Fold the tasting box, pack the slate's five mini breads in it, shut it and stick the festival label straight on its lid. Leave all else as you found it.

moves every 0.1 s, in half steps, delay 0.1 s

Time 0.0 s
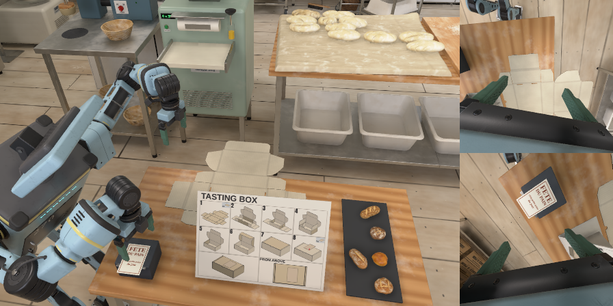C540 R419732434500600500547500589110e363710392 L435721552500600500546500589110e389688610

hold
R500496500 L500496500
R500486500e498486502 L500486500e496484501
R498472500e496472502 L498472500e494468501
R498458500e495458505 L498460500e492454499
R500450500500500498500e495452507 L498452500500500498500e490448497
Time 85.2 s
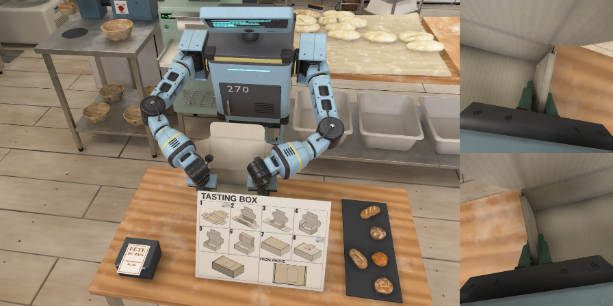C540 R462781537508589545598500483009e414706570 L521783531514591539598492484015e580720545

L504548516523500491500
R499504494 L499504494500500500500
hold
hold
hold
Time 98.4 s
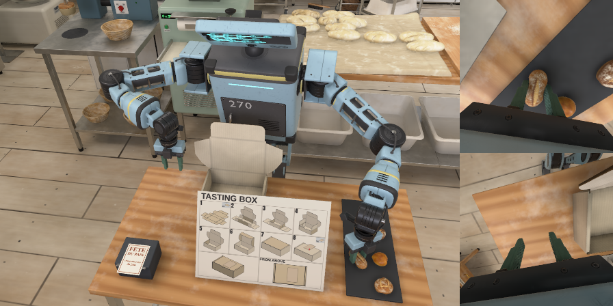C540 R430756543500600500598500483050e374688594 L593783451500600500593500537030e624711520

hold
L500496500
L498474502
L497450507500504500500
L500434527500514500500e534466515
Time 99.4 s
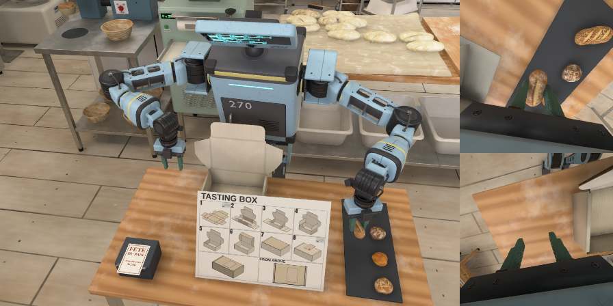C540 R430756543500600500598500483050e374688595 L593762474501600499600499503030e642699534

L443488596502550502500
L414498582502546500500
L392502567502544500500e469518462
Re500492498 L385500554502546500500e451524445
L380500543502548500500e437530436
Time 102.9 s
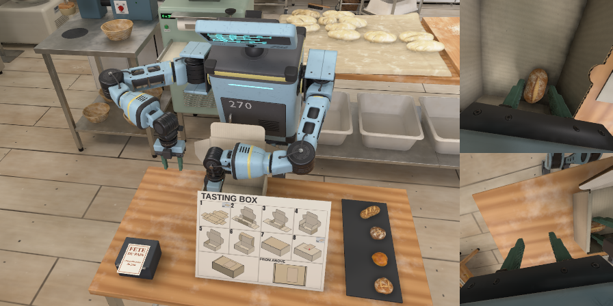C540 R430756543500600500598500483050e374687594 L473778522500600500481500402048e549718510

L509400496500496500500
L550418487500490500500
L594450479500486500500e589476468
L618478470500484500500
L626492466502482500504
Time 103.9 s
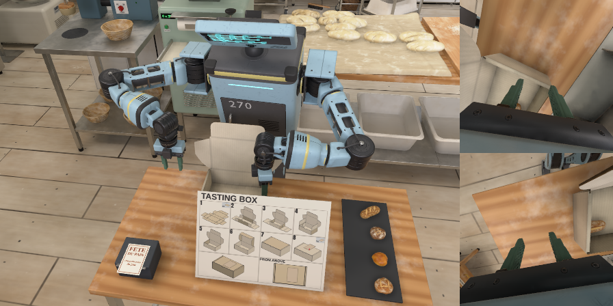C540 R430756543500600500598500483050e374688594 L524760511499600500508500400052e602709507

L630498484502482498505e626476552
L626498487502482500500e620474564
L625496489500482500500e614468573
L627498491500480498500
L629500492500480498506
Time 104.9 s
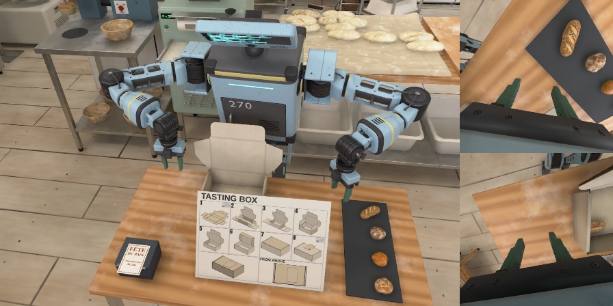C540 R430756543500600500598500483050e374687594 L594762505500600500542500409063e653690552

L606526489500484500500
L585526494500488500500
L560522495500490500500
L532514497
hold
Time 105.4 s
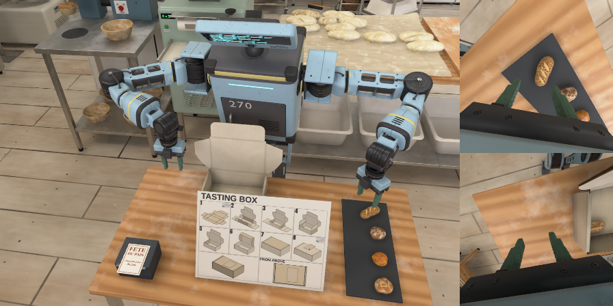C540 R430756543500600500598500483050e374687594 L614767503499600500551500414063e657685561

L500500500500500498500
hold
hold
L512508497500510500505
L523520495500516500500
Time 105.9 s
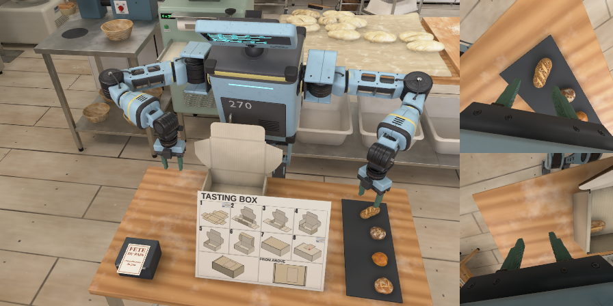C540 R430756543500600500598500483050e374687594 L615768503500600500549500413065e657685561

L520544496500512500500
L505562497500504500497
L500566498
L500554498500500500460
L500532500500500500461
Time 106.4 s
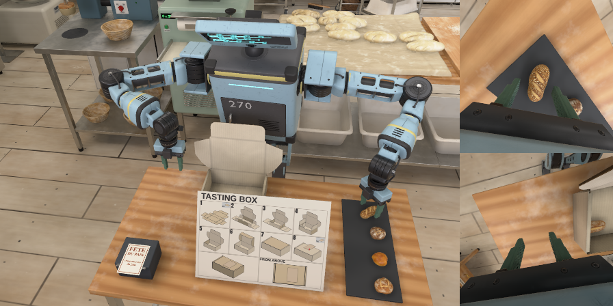C540 R430756543500600500598500483050e374687594 L617782502500600501544500410051e655689557

L500510500
hold
hold
hold
L500496500
L500474500
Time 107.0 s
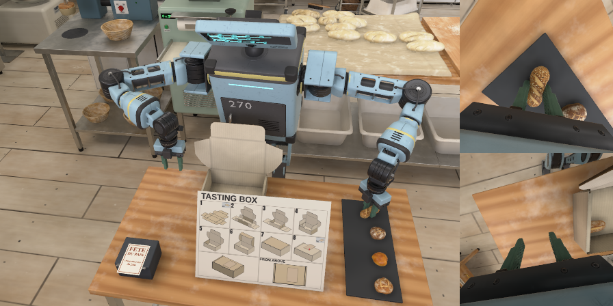C540 R430756543500600500598500483050e374687594 L617783502500600500544500410027e655689557

L496450501500502500500
L474432504500506500500
L450426505500510500500
L417436506500514500500
L391450507500518500500
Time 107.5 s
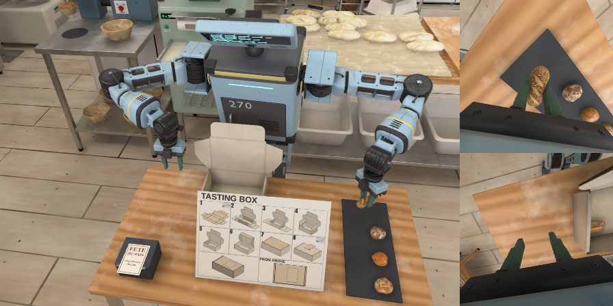C540 R430756543500600500598500483050e374687594 L607767503500600500538500408027e655687558

L379462510500520500500
L380468512500520500500e465532424
L378480512500520500500
L375490511500520500500
L373498509502518502500
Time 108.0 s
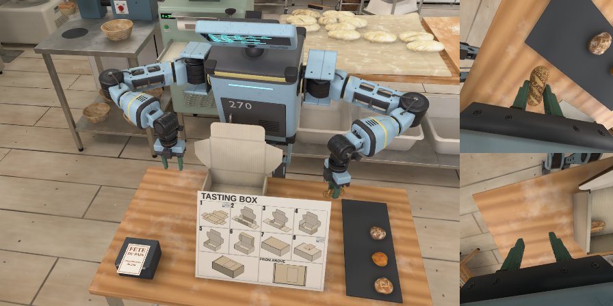C540 R430756543500600500598500483050e374688594 L574760506501600499520499402027e644696536

L374500503502518502500
L374502503500520500500
L373502507500520500500
L374500515500520502500e387524431
L378498521500520502500e385516441
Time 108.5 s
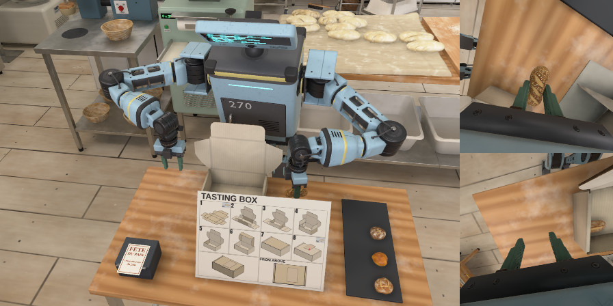C540 R430756543500600500598500483050e374687594 L540760508500600500502500400027e617707513

L380500522498520500500e381516450
L380506524500520500500e377518461
L388516522500518502500
L404528519500516502500
L428536516500514500500
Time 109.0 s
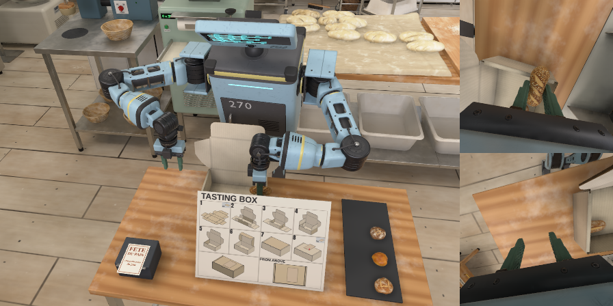C540 R430756543500600500598500483050e374687594 L509763514500600501485501401027e586712504

L449532511498510500500
L473520506
hold
L500500500500500502500
hold
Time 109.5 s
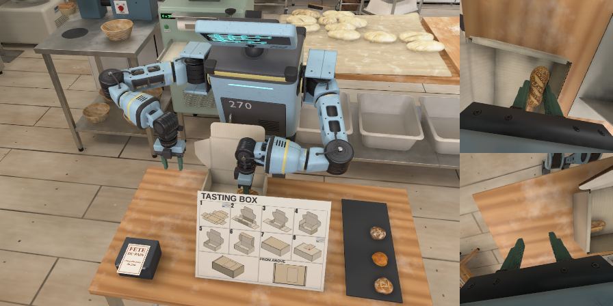C540 R430756543500600500598500483050e374687594 L502768515500600500480500402027e579714504

L500502500
L500528500
L502562502
L502578502
L502572500500500500517
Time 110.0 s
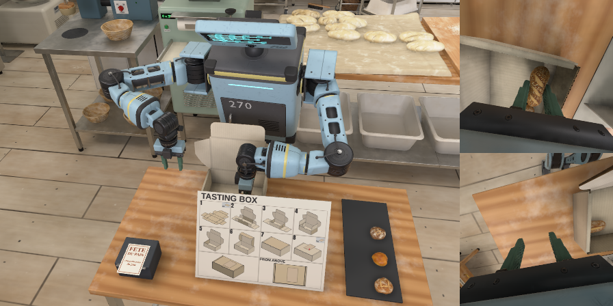C540 R430756543500600500598500483050e374687594 L503778516500600500480500402027e579720506

L500546500
hold
L500502500
L502498502
L500478500
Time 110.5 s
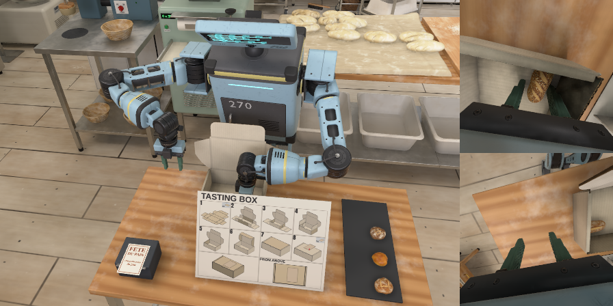C540 R430756543500600500598500483050e374687594 L503784516500600500480500402044e579722508

L500448500e499470488
L498420500e498456482
L502404500500502500504
L535418490500508500500
L576440475500516500505
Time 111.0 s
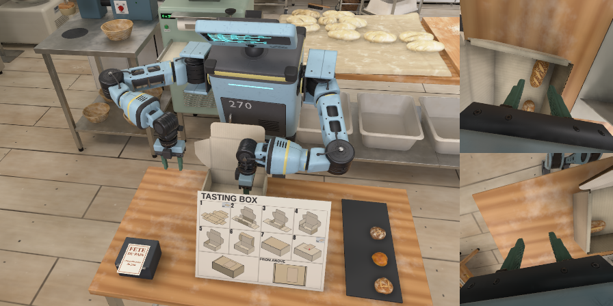C540 R430756543500600500598500483050e374687594 L505765515500600500478500403048e582712504

L605470465502520500500
L614490461502522500504
L616500460500522498500
L615500463500522498504
L615498463500522500500e606470546
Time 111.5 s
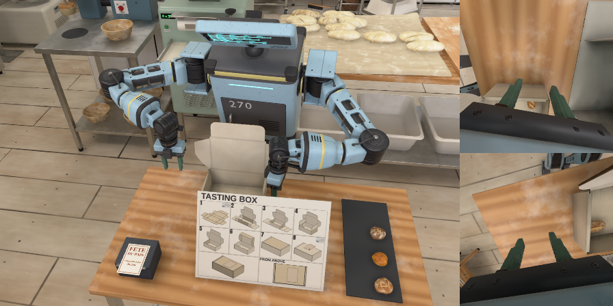C540 R430756543500600500598500483050e374687594 L535761505500600500459500409060e612706510

L617498462500522500504e602466553
L616498460500522500500
L616500458500522500504
L616500458500524498500
L614498459500524498503
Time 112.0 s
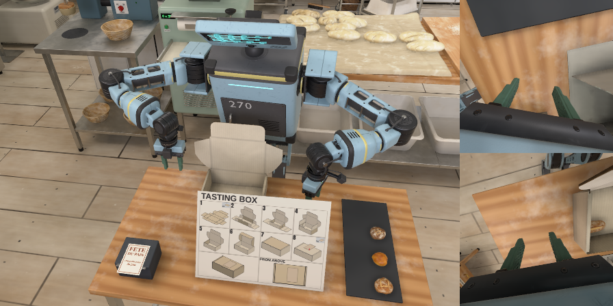C540 R430756543500600500598500483050e374687594 L567760494500600500440500420068e636698527

L614498459500522500500
L614502459500522500504
L613508457500524498500
L609512458500524500505
L602518461500522500500
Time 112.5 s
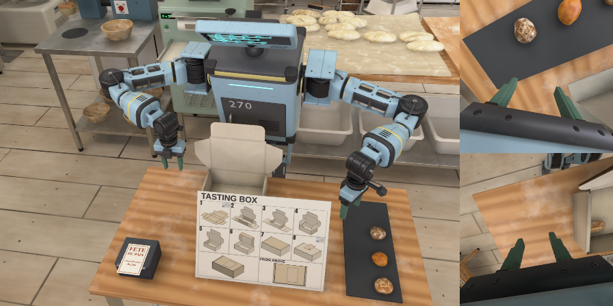C540 R430756543500600500598500483050e374687594 L597762483500600500425500434080e647694540

L593524465500520498500
L578526471500516498500
L560522475498512500500
L536514486
L513504495
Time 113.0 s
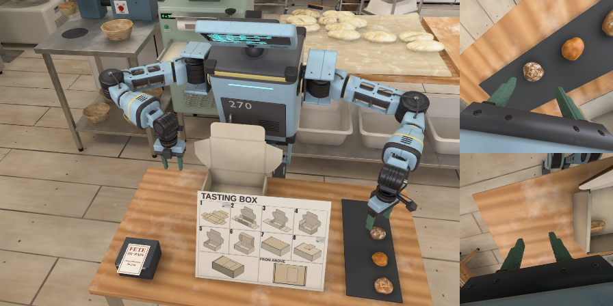C540 R430756543500600500598500483050e374687594 L616767476499600500417500445080e649694543

hold
hold
L506510501
L513522501
L511544502e497502495
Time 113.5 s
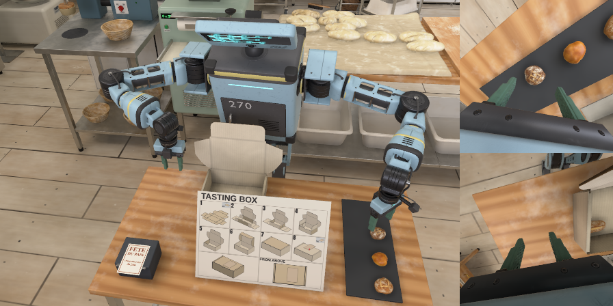C540 R430756543500600500598500483050e374687594 L618769476500600500417500444080e649694543

L502562500
L500564498
L500558502500502498460
L502532500
L502510500500500500500
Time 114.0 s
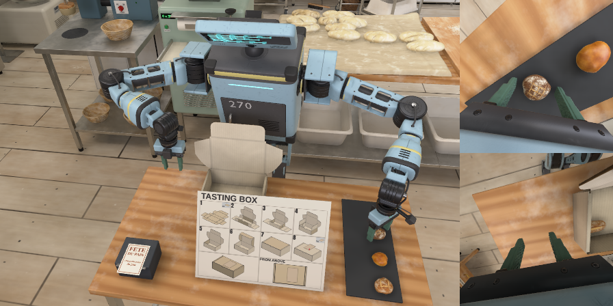C540 R430756543500600500598500483050e374687594 L618784476500600500416500445063e647697540

L500500500
hold
hold
L500496500
L500474500
L496450501500502500500
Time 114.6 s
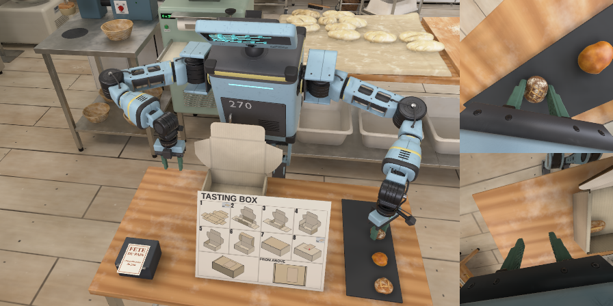C540 R430756543500600500598500483050e374687594 L618783476500600500417500445041e647697541

L479432507500506500500
L454428516500508500500
L422438529500512500500
L400452538500516500500
L387466543502518500500
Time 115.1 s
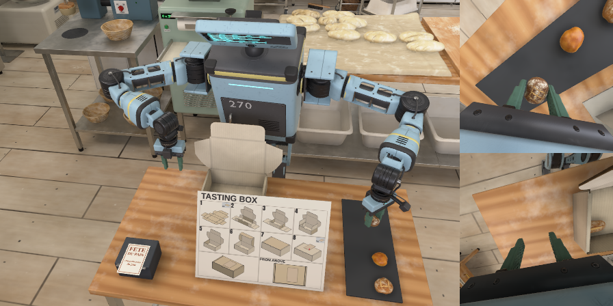C540 R430756543500600500598500483050e374687594 L606766481500600499413500452041e648694542

L385472544502518500500
L385480544502516500500e469506453
L384484542500516502500
L382490540500518502500
L381496538500518500500
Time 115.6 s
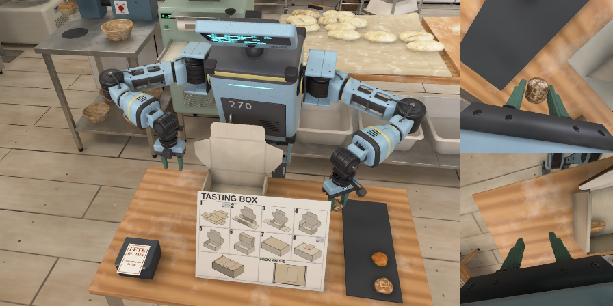C540 R430756543500600500598500483050e374688594 L574760492500600500406500466041e639697529

L381500534500518500500
L382500532502518500500
L380500532502518502500e406516435
L379498535500516502500
L381500536500516500500
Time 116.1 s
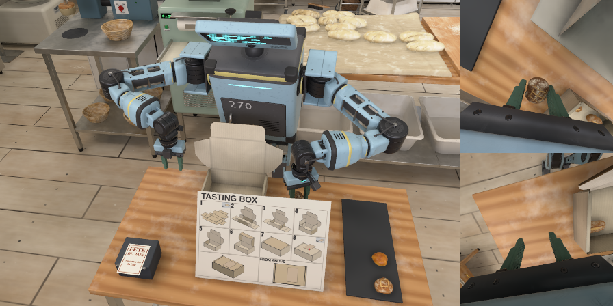C540 R430756543500600500598500483050e374687594 L542760501500600500402500483041e615702511

L382504540500518500500
L387502545500518502500
L393498552500518502500
L398500559500518500500
L400502565500518500500e388506492
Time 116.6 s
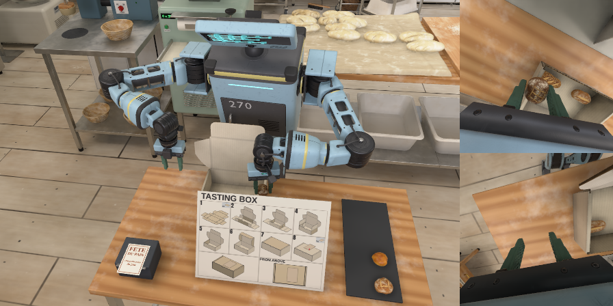C540 R430756543500600500598500483050e374687594 L511760514500600500400500499041e584707503

L398504567500518502500e385504501
L396504568500518502500
L405518562500516500500
L417532553498514500500
L435536541498512502500
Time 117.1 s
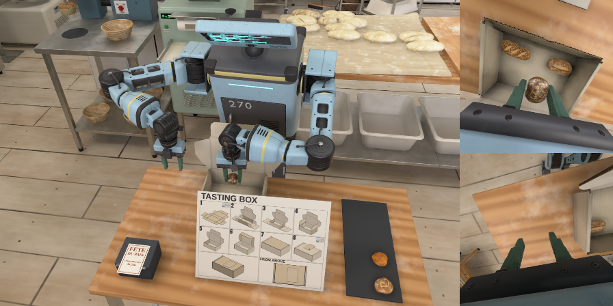C540 R430756543500600500598500483050e374687594 L485763531501600500401501515041e555710506

L455528530500508502500
L477516515
hold
L500500500
hold
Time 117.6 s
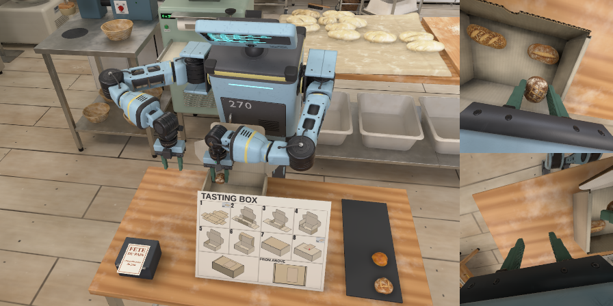C540 R430756543500600500598500483050e374687594 L476768536500600500402500520041e548713509

L500506500
L502536500
L502568500
L502578500
L502568500500500500517
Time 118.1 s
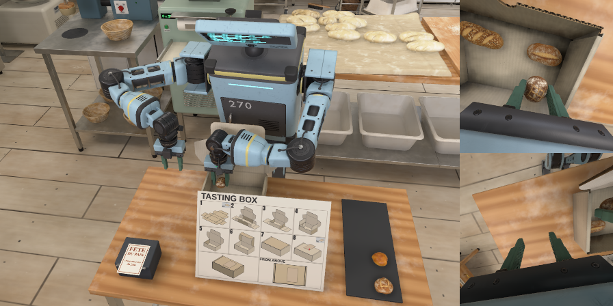C540 R430756543500600500598500483050e374687594 L477778536500600500402500520041e549718511

L500540500
hold
L500500498
L502494500
L502470498
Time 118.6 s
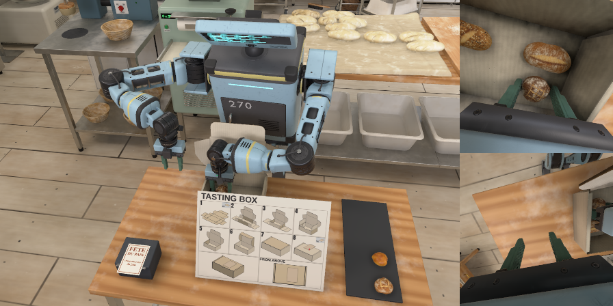C540 R430756543500600500598500483050e374687594 L477785536500600500402500520058e549721512

L502440498
L500414498498500500500
L505402495e498446480
L540418479498500498500
L581448458496500499504
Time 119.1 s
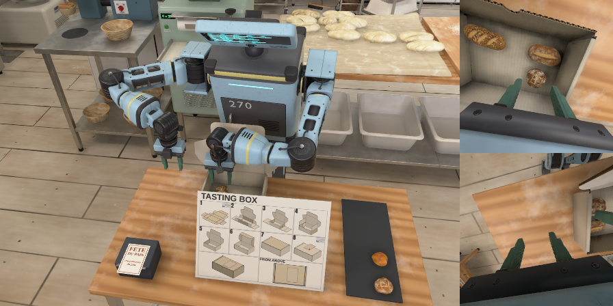C540 R430756543500600500598500483050e374687594 L478765535500600499402500520058e552710507

L605476444496500499500
L610492441493500497500
L610500439493500497500
L611500439493500497503
L611500439493500497500
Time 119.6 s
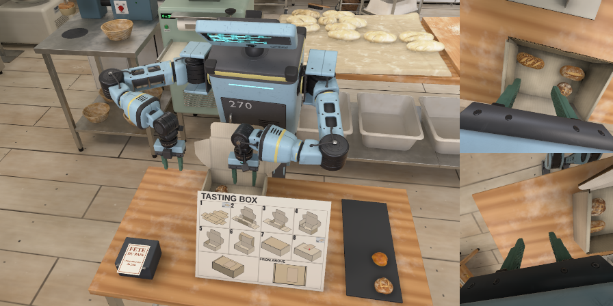C540 R430756543500600500598500483050e374687594 L506760520501600493402502520065e583706502

L612500441493500497500
L610502443493500497500
L611504445493500497504e614476536
L614504449493500497500e612474545
L616502450493500497500
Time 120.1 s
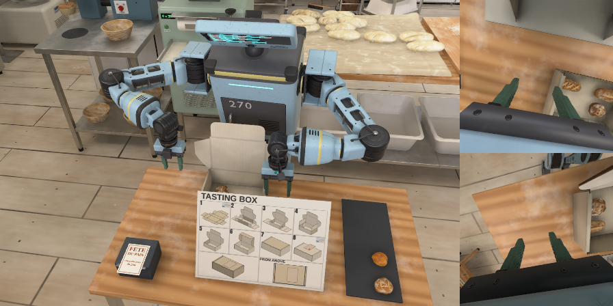C540 R430756543500600500598500483050e374687594 L537761505502599487402505519069e615700511

L617502454493500497500
L615498456494502499500
L615496456494502499500
L617496456493500497505
L618498452493500497500
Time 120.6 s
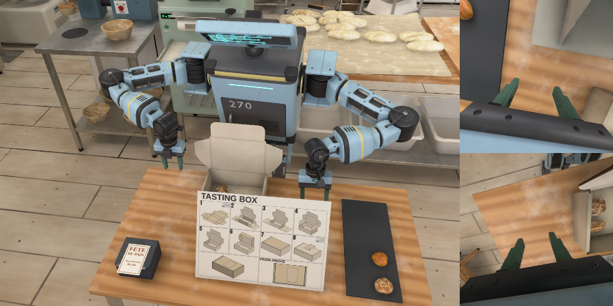C540 R430756543500600500598500483050e374687594 L568760492503598481402507520069e640695530

L617500444493500497500
L602500431491500498500
L582502415491500498504
L559502395491500498500
L539504381492500500504e473502459
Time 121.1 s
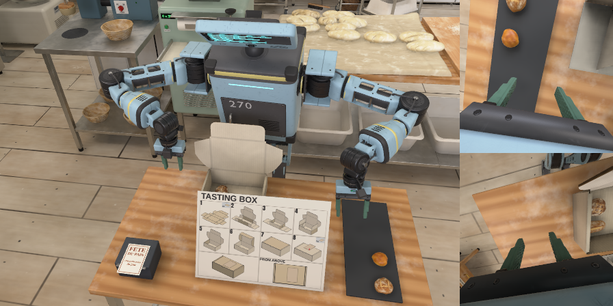C540 R430756543500600500598500483050e374687594 L595761473505597474402510520078e646693539

L526508376492500500500e461504445
L522510376491502498500
L522514387493502497500
L524516396493500497500
L519516418494500499500
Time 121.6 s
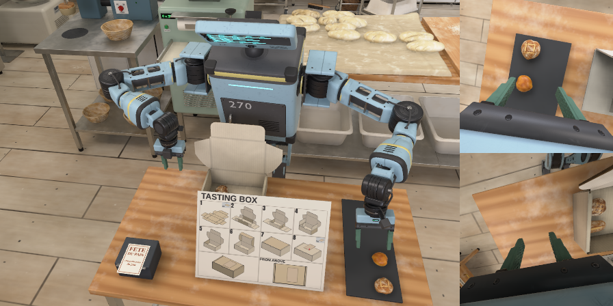C540 R430756543500600500598500483050e374688594 L603763442506595469403512520082e634696524

L513516440
L505510468
hold
L498498498
hold
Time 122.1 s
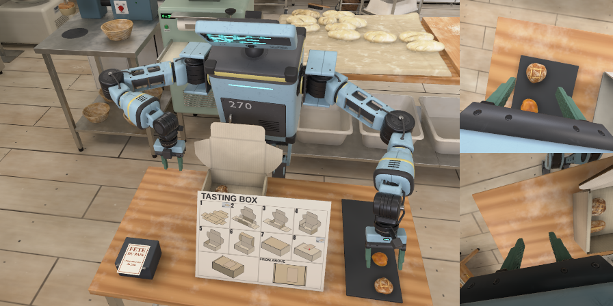C540 R430756543500600500598500483050e374688594 L606766431506594467403513520082e629698520

L500502498
L502508489
L506518482
L505538478498500498500
L506558480
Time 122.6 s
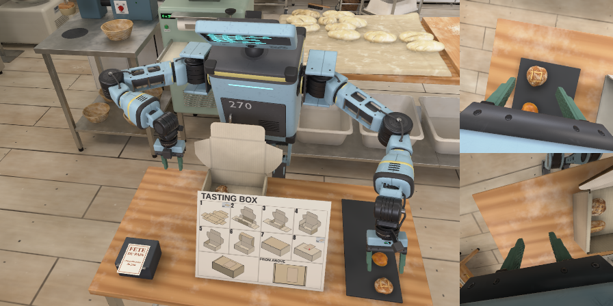C540 R430756543500600500598500483050e374688594 L607770428506594466403513520082e626700518

L504562481500500500500
L506552482500500500460
L504530489
hold
L500500500
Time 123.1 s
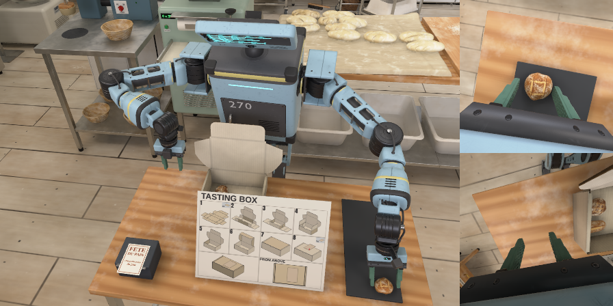C540 R430756543500600500598500483050e374688594 L608781424506594466403513520052e620706515

hold
hold
L500496502
L498476509e513480505
L496452519
